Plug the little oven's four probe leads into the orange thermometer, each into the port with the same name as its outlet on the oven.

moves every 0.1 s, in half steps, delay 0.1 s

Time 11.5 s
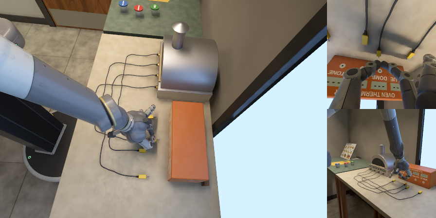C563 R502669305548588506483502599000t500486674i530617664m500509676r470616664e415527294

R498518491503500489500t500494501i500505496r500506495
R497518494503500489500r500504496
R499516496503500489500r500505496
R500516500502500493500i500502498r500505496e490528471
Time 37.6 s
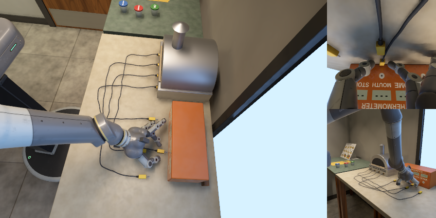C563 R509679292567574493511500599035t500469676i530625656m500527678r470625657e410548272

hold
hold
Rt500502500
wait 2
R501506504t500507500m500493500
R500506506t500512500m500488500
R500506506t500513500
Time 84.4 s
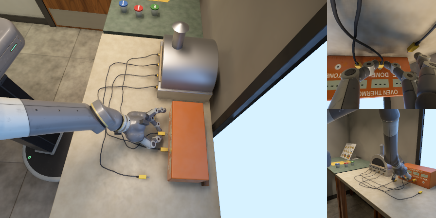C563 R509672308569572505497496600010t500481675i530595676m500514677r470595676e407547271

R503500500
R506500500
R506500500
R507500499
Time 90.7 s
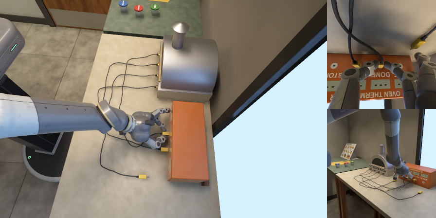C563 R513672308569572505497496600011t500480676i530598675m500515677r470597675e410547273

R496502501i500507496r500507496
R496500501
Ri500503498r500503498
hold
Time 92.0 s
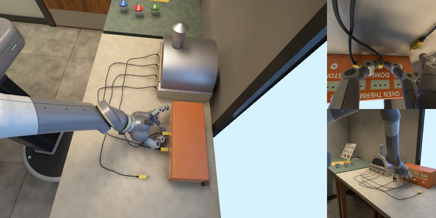C563 R513673308569572505497496600011t500480676i530606671m500515678r470606671e410547273

Rt500497500m500503500r500501499
Rt500496500m500504500
R500500500t500495500i500505497m500506500r500506497
Rt500497500i500511493r500511493
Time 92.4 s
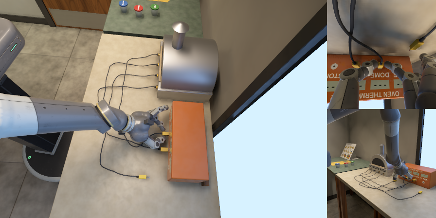C563 R513673308569572505497496600018t500477676i530607670m500518678r470607670e410547273

Ri500512492r500512491
Ri500511491m500502500r500511491
Ri500508494r500508493
R500496500r500505496
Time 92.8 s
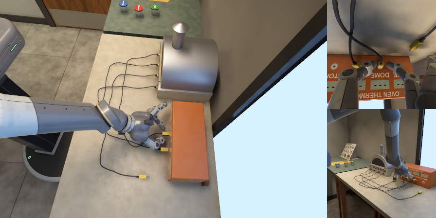C563 R513673308569572505497496600025t500475676i530620661m500523678r470620660e410547273

R497488500i500503498r500503498
R494480500i500501499r500502499
R494478500
R497480500e489486499
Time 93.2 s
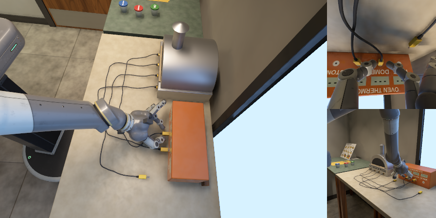C563 R512670308569572505498496600025t500475676i530624658m500523678r470625657e409545273

R499484499i500502498
R499486490500500497500
R497488479
R495494467500502497500
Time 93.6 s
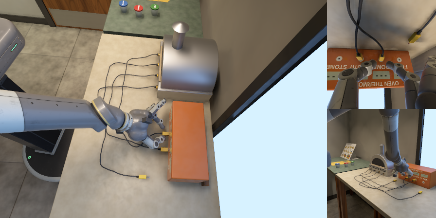C563 R512666307570571505498496600025t500475676i530622659m500523678r470625657e407543273

R498496462499502496500
R499498460499500496500
R498502462499500496500
R498504464
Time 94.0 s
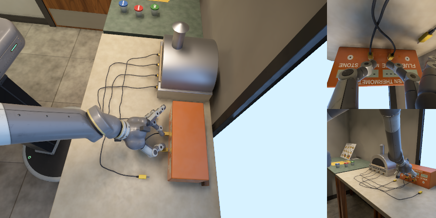C563 R511665298572569504498497600025t500475676i530622659m500523678r470625657e402544269

R500506467500502497500
R501508475499502496500
R501510483
R502514490500500497500
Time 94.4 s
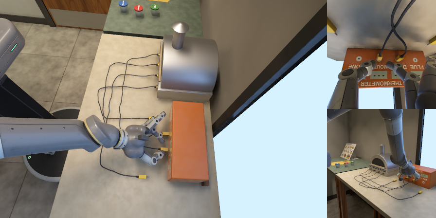C563 R511667292574568503499497600025t500475676i530622659m500523678r470625657e398548265

R503520497
R500522500e499526490
R500520500
R500514500
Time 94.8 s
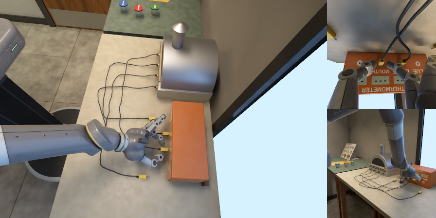C563 R511671291574567503499497600025t500475676i530622659m500523678r470625657e398553262

R500506500
hold
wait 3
R500502500t500506499m500496500
R500502503
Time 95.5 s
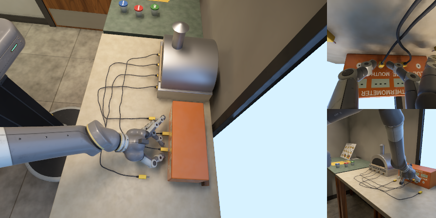C563 R511673291574567503499497600025t500475676i530622659m500523678r470625657e398555262

R500502503t500506500m500496500
Rt500505500m500495500
Rt500504500
Rt500499500m500495500
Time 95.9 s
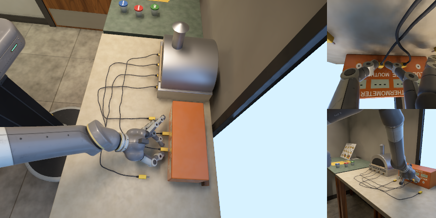C563 R511673291574567503499497600015t500480676i530622659m500518678r470625657e398555262

Rt500501500m500499500
Rt500509497i500501499m500487495r500498502
Rt500519492i500497502m500476488r500495505
Rt500523489i500493506m500468483r500492507
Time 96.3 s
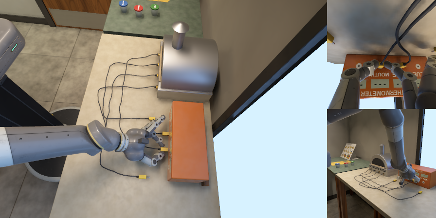C563 R511673292574567503499497600011t500481676i530622660m500516678r470624657e398555262

Ri500492506r500492507
R501500501t500522490i500494504m500468483r500492506
Ri500495503r500492506
R504500502i500493504r500493505
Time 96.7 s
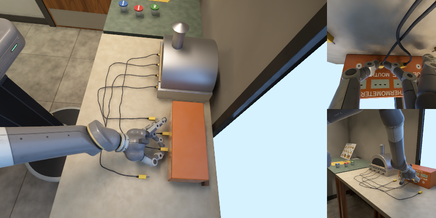C563 R512673291574567503499497600008t500483675i530612667m500515677r470615665e398555262

Ri500492505r500493505
R506500500i500492505r500496502
R508502500i500493504
hold
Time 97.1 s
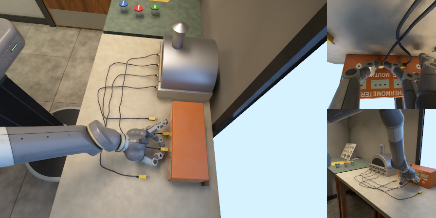C563 R512673291574567503499497600008t500483675i530604673m500515677r470608671e399555262

R510502502
R513502502
R514502501i500498501r500507496
R514502501
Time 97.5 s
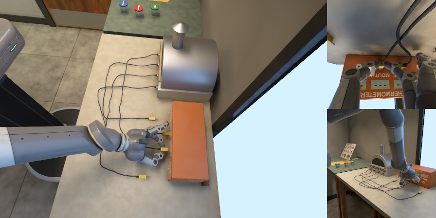C563 R512673291574567503499497600008t500483675i530599675m500515677r470601675e399555262

R513500502
R513500502
R513500502
hold
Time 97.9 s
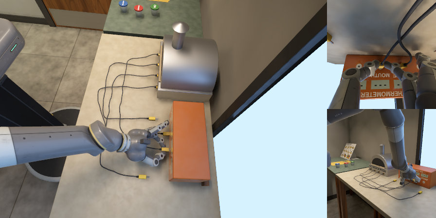C563 R513673291574567503499497600008t500483675i530598675m500515677r470606671e400555263

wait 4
R510500502
R511500501
R511498501
R510498499
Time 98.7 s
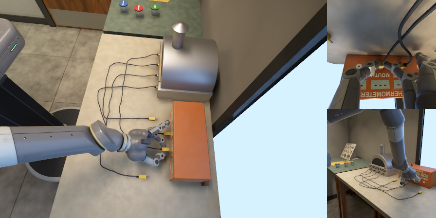C563 R513673291574567503499497600008t500483675i530598675m500515677r470607671e400555263

R510498499
R513500499
hold
R513500499
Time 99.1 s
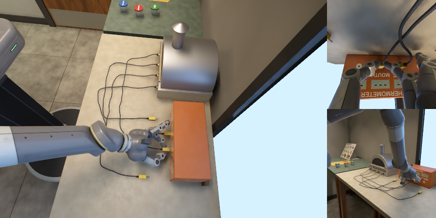C563 R514673291574567503499497600008t500483675i530598675m500515677r470607671e400555263

R516500499
R517500498
R518500500
hold
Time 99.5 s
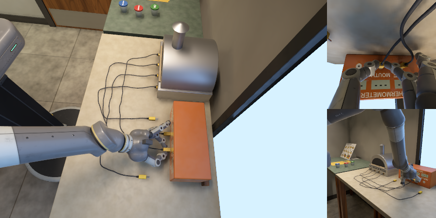C563 R515673291574567503499497600008t500483675i530598675m500515677r470607671e401555263

R513500499
hold
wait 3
R510500499
R506498500
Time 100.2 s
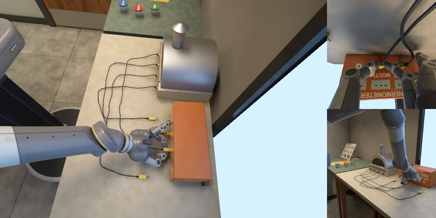C563 R515673291574567503499497600008t500483675i530598675m500515677r470607671e401555263

R503498500
R501498499
hold
hold
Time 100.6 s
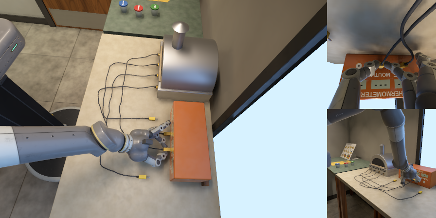C563 R514673291574567503499497600008t500483675i530598675m500515677r470607671e401555263

Rt500517493i500499500m500475488r500501499
R501500501t500513495m500481492
R500500500t500510496i500498500m500484494
R500500500t500508497i500497501m500487495
R499500501t500507497m500489496
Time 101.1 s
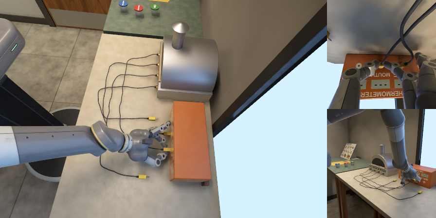C563 R514673291574567503499497600009t500483675i530596676m500515678r470603673e401555263

R499498501t500506498m500491497
R497498500t500506498m500492497
Rt500505498i500501500m500493497e494502497
R496498498i500503499r500506496
Ri500504498m500494498r500507495
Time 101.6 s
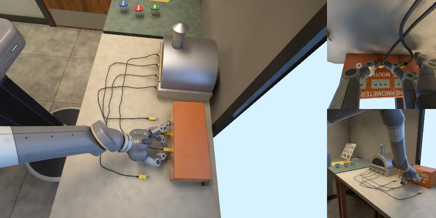C563 R514673291574567503499497600011t500482676i530595676m500516678r470603673e400555263

Ri500504498r500508495
Rt500505499i500504498
Ri500504498r500507495
Ri500504498
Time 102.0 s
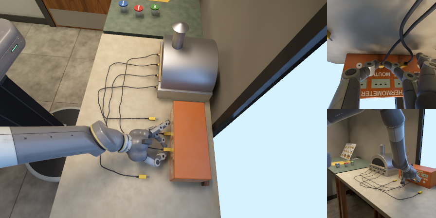C563 R514673291574567503499497600011t500482676i530599674m500516678r470609670e400555263

Ri500504498m500494498r500503498
Rt500503498i500504497m500495498r500505496
Rt500502499i500506496m500496499r500507495
Rt500501499i500502499m500498499r500502499
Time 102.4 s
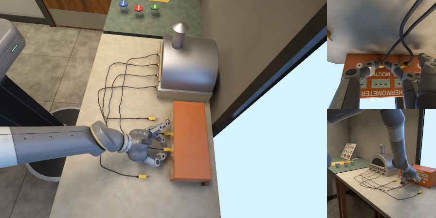C563 R514673291574567503499497600011t500482676i530604672m500517678r470610669e400555263

Rt500501500i500498502m500499500r500498501
Rt500499500m500501500
Rt500497500m500503500
Rt500496500m500504500
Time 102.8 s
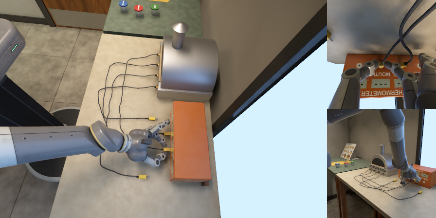C563 R514673291574567503499497600014t500481676i530604672m500518679r470608670e400555263

Rt500492500i500505496m500508500r500503498
Ri500513491m500506500r500510493
Ri500515490r500513490
Ri500513491r500511491
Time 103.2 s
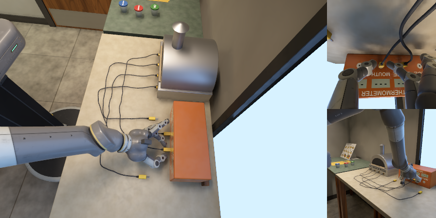C563 R514673291574567503499497600027t500474676i530611667m500525679r470615666e400555263

Ri500510492
R500494500r500505496
R497484500i500504496
R493476501i500502498r500505496
